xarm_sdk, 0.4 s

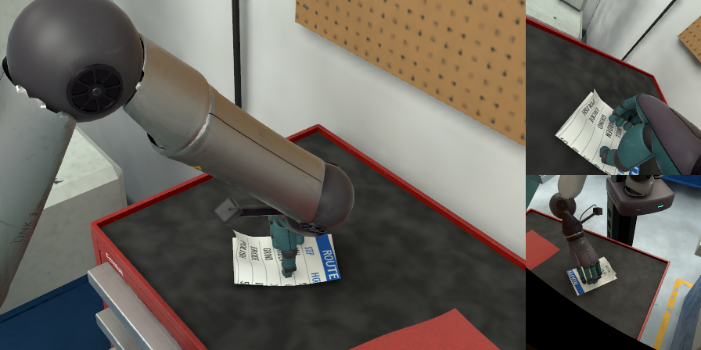R 424 -320 16, 3 1 -100, 97 25 4, 42, tips 15 20 124, 21 77 125, 4 77 126, -13 77 122, -27 79 109. Camera -317 -375 720, 79 9 -60, 12 -99 1
arm.set_servo_cartesian([424.3, -320.3, 15.7, 177.9, 0.0, 104.8])
arm.set_gripper_position(373)
arm.move_thumb(14.8, 19.6, 124.0)
arm.move_index(20.9, 76.7, 125.5)
arm.move_middle(4.1, 76.6, 125.6)
arm.move_ring(-12.7, 76.9, 121.8)
arm.move_little(-27.4, 78.9, 109.3)

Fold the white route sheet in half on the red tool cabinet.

arm.set_servo_cartesian([420.8, -321.5, 10.1, 180.8, 0.2, 104.8])
arm.set_gripper_position(530)
arm.move_thumb(14.7, 3.5, 124.4)
arm.move_index(20.9, 78.6, 125.5)
arm.move_middle(4.1, 78.6, 125.6)
arm.move_ring(-12.7, 78.9, 121.7)
arm.move_little(-27.4, 80.9, 109.3)
